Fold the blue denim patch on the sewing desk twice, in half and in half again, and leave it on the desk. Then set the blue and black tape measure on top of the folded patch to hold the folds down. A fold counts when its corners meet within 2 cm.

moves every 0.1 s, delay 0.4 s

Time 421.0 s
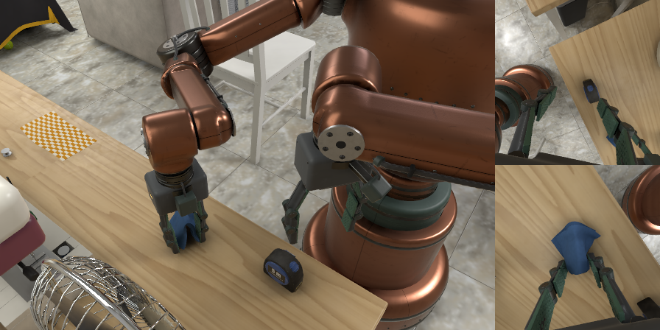C545 R468675375500600500588500547044e464627463 L528639354500600499403500476085e610580327

hold
hold
R501502500500500500492
R501501500
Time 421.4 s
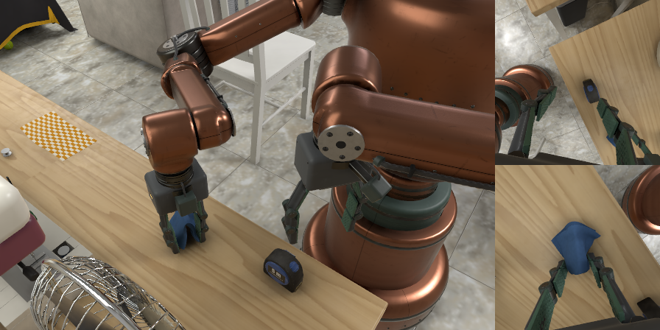C545 R468675375500600500588500547044e464627463 L528639354500600499403500476085e610580327

hold
hold
R500501501
hold
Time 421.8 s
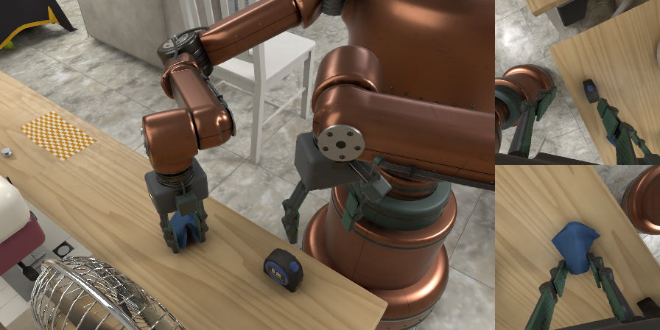C545 R468675375500600500588500547040e464627463 L528639354500600499403500476085e610580327

hold
hold
hold
hold
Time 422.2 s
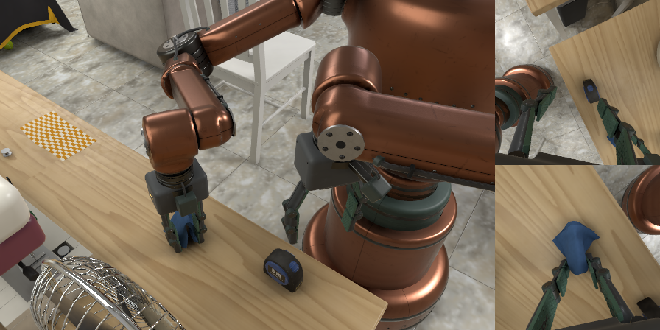C545 R468675375500600500588500547036e464627463 L528639354500600499403500476085e610580327

hold
hold
hold
hold
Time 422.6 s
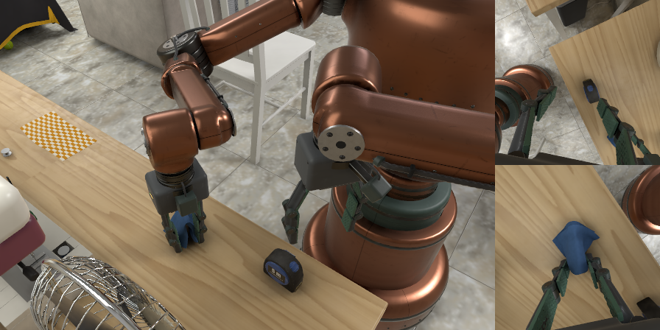C545 R468675375500600500588500547036e464627463 L528639354500600499403500476085e610580327

hold
hold
hold
hold
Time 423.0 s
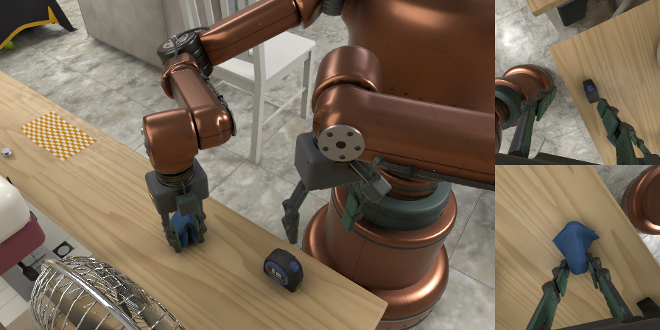C545 R468675375500600500588500547036e464627463 L528639354500600499403500476085e610580327

hold
hold
hold
hold
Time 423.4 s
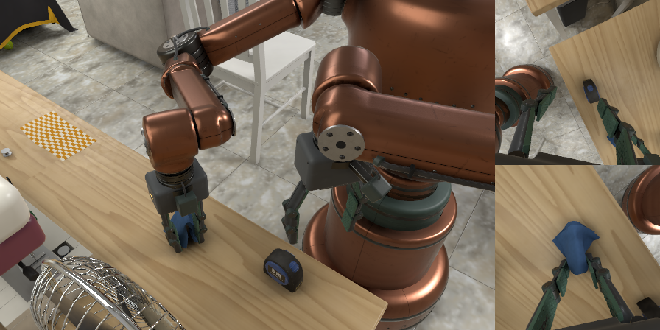C545 R468675375500600500588500547036e464627463 L528639354500600499403500476085e610580327

hold
hold
hold
hold
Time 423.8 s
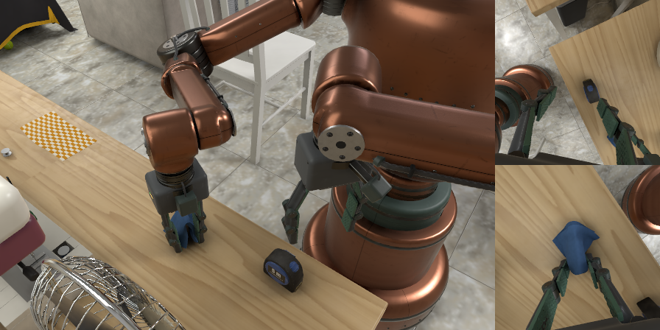C545 R468675375500600500588500547036e464627463 L528639354500600499403500476085e610580327

hold
hold
hold
hold
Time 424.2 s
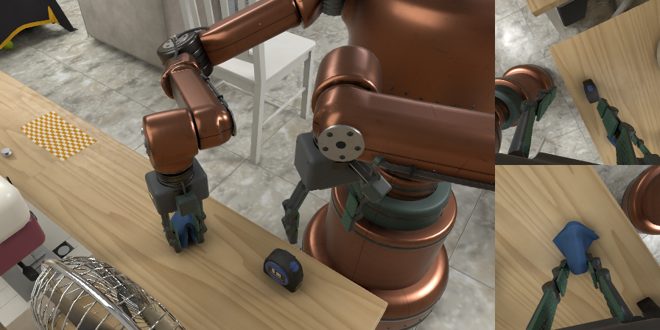C545 R468675375500600500588500547036e464627463 L528639354500600499403500476085e610580327

hold
hold
hold
hold
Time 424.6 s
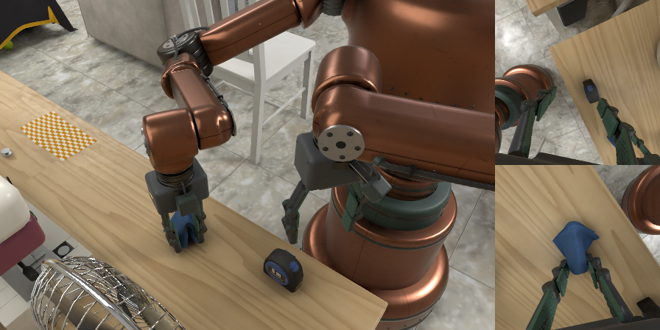C545 R468675375500600500588500547036e464627463 L528639354500600499403500476085e610580327

hold
hold
hold
hold
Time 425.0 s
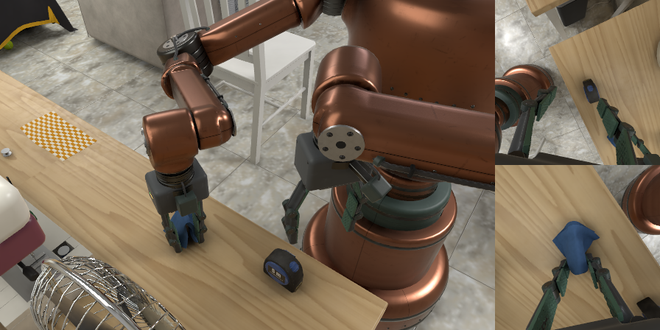C545 R468675375500600500588500547036e464627463 L528639354500600499403500476085e610580327

hold
hold
hold
hold
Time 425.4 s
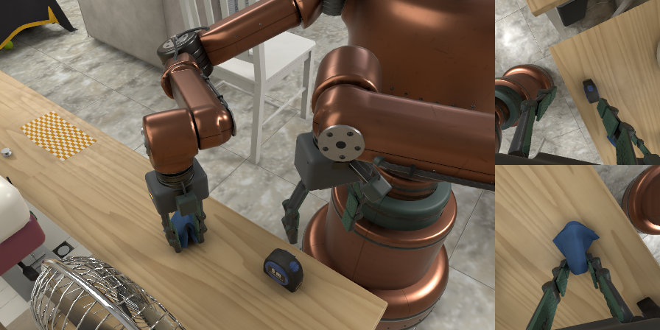C545 R468675375500600500588500547036e464627463 L528639354500600499403500476085e610580327

hold
hold
hold
hold
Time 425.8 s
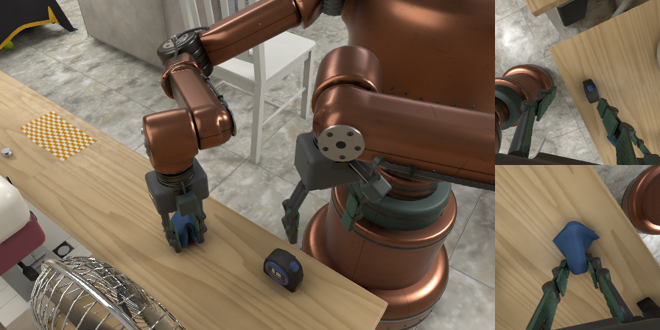C545 R468675375500600500588500547036e464627463 L528639354500600499403500476085e610580327

hold
hold
hold
hold
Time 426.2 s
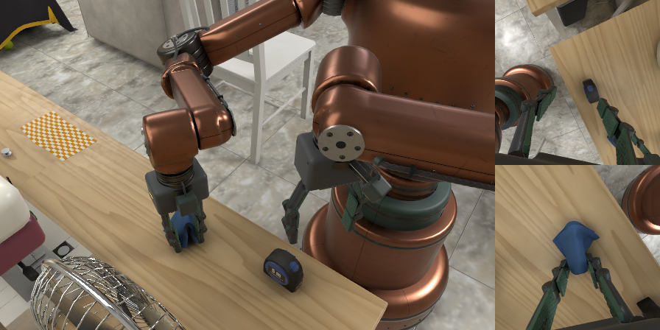C545 R468675375500600500588500547036e464627463 L528639354500600499403500476085e610580327

hold
hold
R500501500500500500490
hold
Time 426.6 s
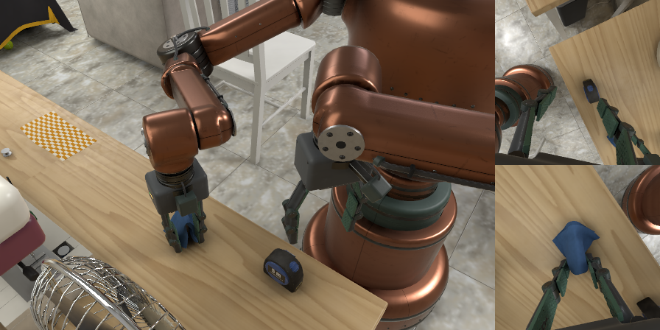C545 R468675375500600500588500547036e464627463 L528639354500600499403500476085e610580327

hold
hold
hold
hold
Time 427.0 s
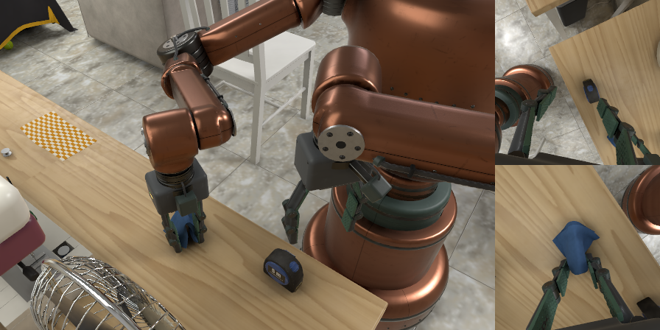C545 R468675375500600500588500547033e464627463 L528639354500600499403500476085e610580327

hold
hold
hold
hold
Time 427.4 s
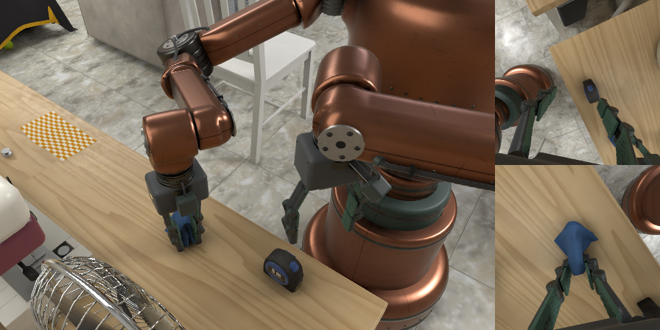C545 R468675375500600500588500547026e464627463 L528639354500600499403500476085e610580327

hold
hold
hold
hold
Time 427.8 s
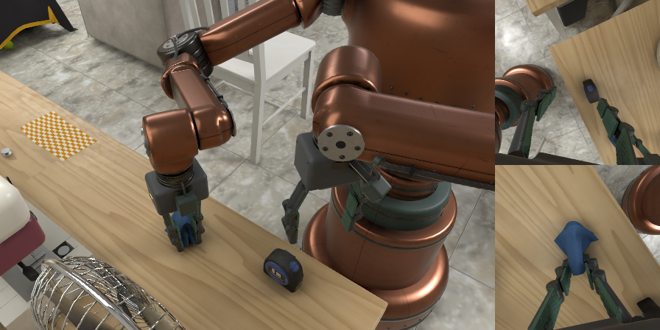C545 R468675375500600500588500547026e464627463 L528639354500600499403500476085e610580327

hold
hold
hold
hold
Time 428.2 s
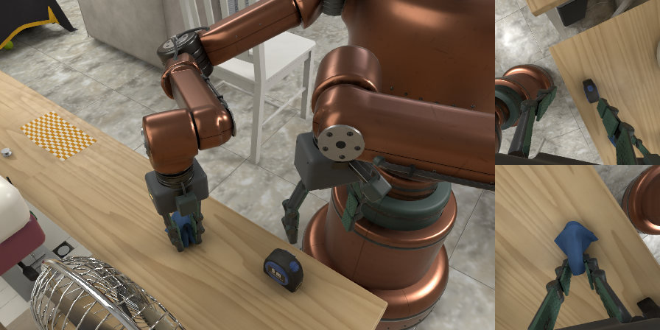C545 R468675375500600500588500547026e464627463 L528639354500600499403500476085e610580327

hold
hold
hold
hold
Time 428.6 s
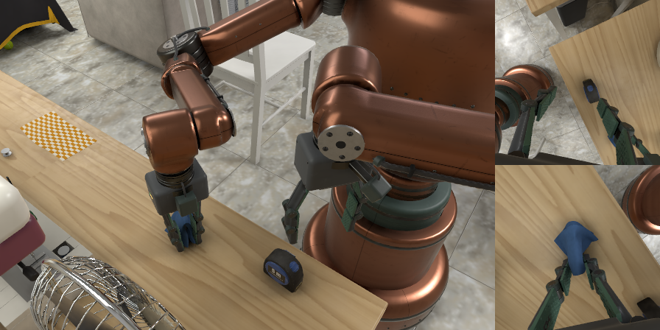C545 R468675375500600500588500547026e464627463 L528639354500600499403500476085e610580327

hold
hold
hold
hold
